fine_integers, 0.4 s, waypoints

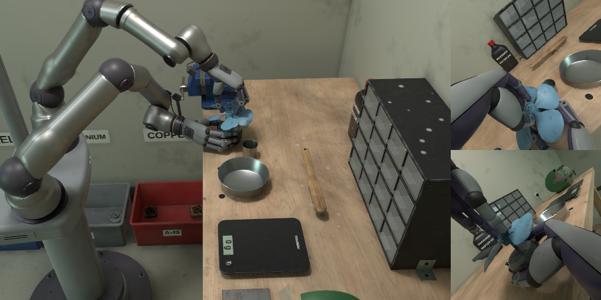R 620 -9 40, 96 17 -21, 19 -98 11, 71, tips 17 9 137, 26 95 138, 5 97 138, -15 92 134. L 623 -9 123, 0 -6 -100, -95 30 -2, 30, tips 17 -28 137, 25 -75 138, 6 -74 138, -11 -31 88. Camera 445 -1149 896, 11 77 -63, 99 -15 0
61958,-913,4033,-23893,-3360,-19490,7092,1701,877,13683,2649,9496,13807,550,9741,13758,-1549,9222,13386,62257,-929,12265,18430,-25040,712,3001,1656,-2814,13703,2460,-7507,13810,550,-7424,13759,-1089,-3071,8830

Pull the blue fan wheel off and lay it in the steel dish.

61945,-941,4024,-23883,-3356,-19461,5593,1889,4827,12887,2451,7223,13522,550,8281,13549,-1552,8662,13291,61825,-832,12194,18289,-24851,1362,3101,1663,-2816,13704,2457,-7522,13820,550,-7570,13820,-1098,-3075,8846
